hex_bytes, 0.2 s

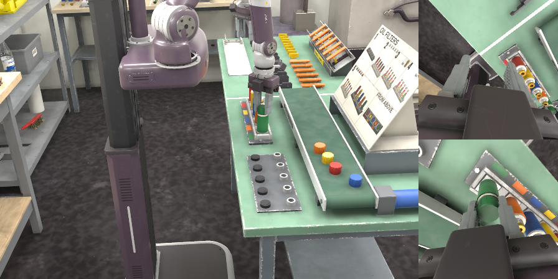R 158 708 1521, -1 100 0, -78 -1 62, 32. L 128 572 1936, 1 100 1, 67 0 -74, 57. Base. Camera 1683, -2 47 88, 100 4 0

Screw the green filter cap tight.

7FA7FB801800800800FFF80080080080080080065C800800800
